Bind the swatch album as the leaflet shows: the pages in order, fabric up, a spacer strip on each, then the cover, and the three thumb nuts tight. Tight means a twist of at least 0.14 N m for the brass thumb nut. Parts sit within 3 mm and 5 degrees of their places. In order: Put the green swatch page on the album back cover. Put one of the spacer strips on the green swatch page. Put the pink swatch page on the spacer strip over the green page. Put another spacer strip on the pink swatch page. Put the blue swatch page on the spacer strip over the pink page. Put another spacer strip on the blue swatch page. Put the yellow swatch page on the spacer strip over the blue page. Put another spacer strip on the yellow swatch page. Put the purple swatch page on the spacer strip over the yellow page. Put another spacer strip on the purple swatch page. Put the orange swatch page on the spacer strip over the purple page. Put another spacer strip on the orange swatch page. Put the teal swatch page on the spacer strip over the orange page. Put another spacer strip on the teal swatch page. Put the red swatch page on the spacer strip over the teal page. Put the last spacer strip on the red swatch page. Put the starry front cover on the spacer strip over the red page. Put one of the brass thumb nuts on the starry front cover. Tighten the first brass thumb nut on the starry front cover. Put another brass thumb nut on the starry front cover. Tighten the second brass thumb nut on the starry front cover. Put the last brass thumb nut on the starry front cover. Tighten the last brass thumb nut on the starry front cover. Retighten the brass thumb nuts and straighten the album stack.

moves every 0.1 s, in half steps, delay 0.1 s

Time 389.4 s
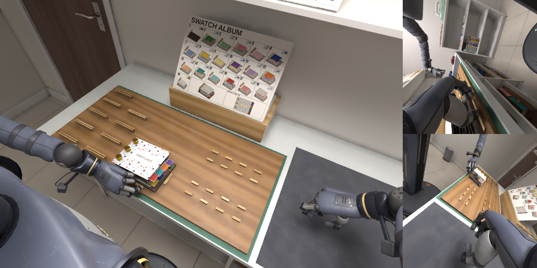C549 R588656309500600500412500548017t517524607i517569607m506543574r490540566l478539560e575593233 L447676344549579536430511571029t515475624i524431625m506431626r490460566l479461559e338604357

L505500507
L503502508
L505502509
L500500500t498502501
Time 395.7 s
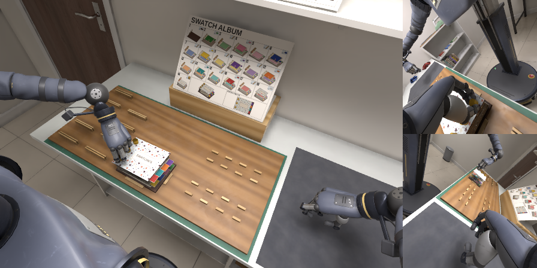C549 R588656309500600500412500548017t517524607i517569607m506543574r490540566l478539560e575593233 L434663365504600496446505584009t521467624i525441626m506444625r490457556l478458551e350593370

L498498498498476502500t501501500i500499500m500499500
Lt501502500i500497500m500497500
L498496500t500503499i500496499m500497499
L498494500500500500500t498507500i500492500m500489500r500501502l501500501
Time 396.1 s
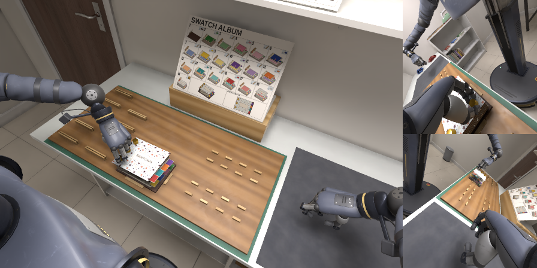C549 R588656309500600500412500548017t517524607i517569607m506543574r490540566l478539560e575593233 L434663365503600496436505577014t522470624i525439626m506442626r490458556l478459551e348593369

L500490500t496507500i499494500m500488500r500501504l501501503
L500484500t495503500m500492500l501503504
L500480500t496500500m500498500r500501506l501501505
L500480500t497499500m500501500
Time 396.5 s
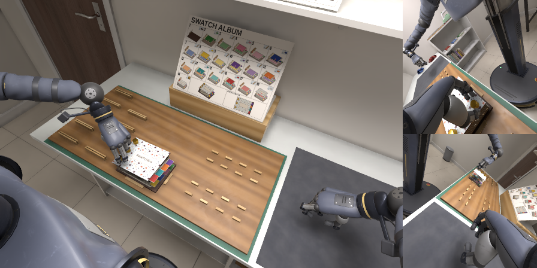C549 R588656309500600500412500548017t517524607i517569607m506543574r490540566l478539560e575593233 L434661365503600495436505577030t519476624i524432625m506430625r490459559l478460554e347592368

L500486500r500500504l501500503
L500494500r500500502l500500502
Lt499500500r500500502l500500502
Lr500500502
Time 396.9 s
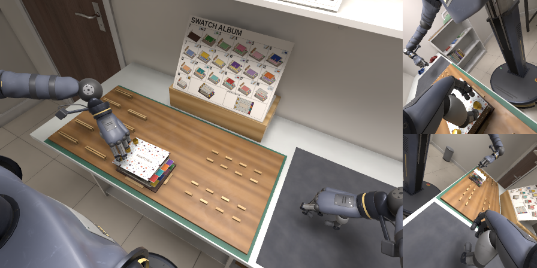C549 R588656309500600500412500548017t517524607i517569607m506543574r490540566l478539560e575593233 L434658365503600496436505577028t516475624i524432625m506431625r490460564l479461558e346591368

Ll500500501
L502498502
L503496506500498500500
L511494520500496500500
L522496535500492500500
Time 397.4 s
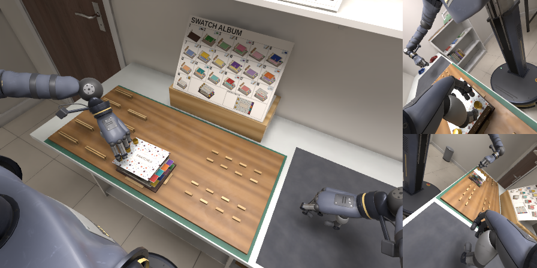C549 R588656309500600500412500548017t517524607i517569607m506543574r490540566l478539560e575593233 L434657365503600496436505576028t515475624i524432625m506431625r490460566l478461559e347591368

L523502541502492500500
L518510535502494500500
L511514522
L505518509500498498500
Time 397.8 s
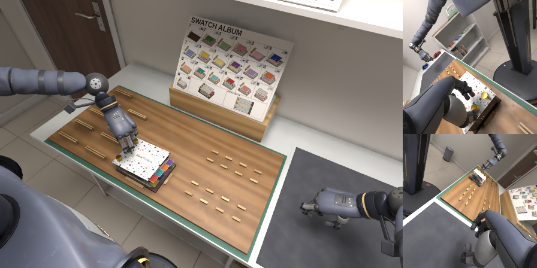C549 R588656309500600500412500548017t517524607i517569607m506543574r490540566l478539560e575593233 L439658373503600496432505573028t515475624i524432625m506431625r490460566l478461559e351592371

L500518500e506500503
L498514500
L500508500
L500508500
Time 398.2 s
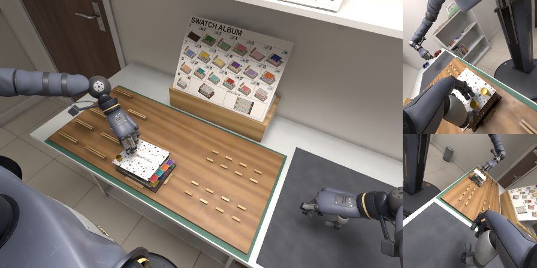C549 R588656309500600500412500548017t517524607i517569607m506543574r490540566l478539560e575593233 L439662374504600496431505572028t515475624i524432625m506431625r490460566l478461559e352593372

hold
L500502500
hold
hold
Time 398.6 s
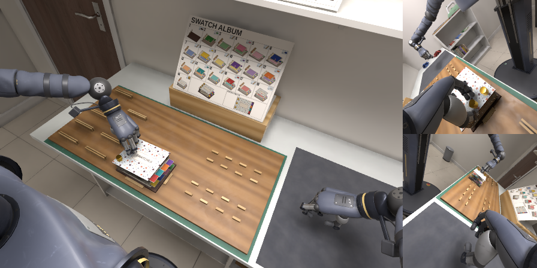C549 R588656309500600500412500548017t517524607i517569607m506543574r490540566l478539560e575593233 L439663374504600496431505572028t515475624i524432625m506431625r490460566l478461559e352593372

hold
L498500500t500496500i499505500m500505500
L498502500500500502500
L498502500t500496500i500506500m500505500
L500500500500504500500t500496500i500506500m500505500
L500500502500514500500i500505500m500505500
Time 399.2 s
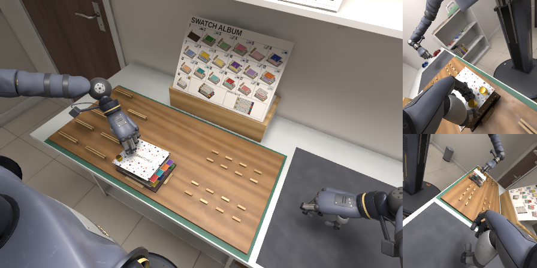C549 R588656309500600500412500548017t517524607i517569607m506543574r490540566l478539560e575593233 L439663374503600496431505573019t515471624i524437626m506437625r490460566l478461559e352593372

L502500502500526500500t500497500i500506500m500505500
L502500500500534500500t500501500i500502499m500501499
L502500500500536500500t501489497i499507497m500505497r500500499l501500499
L502500502500538500500t501478492i498511495m499509495r500500497l501500497
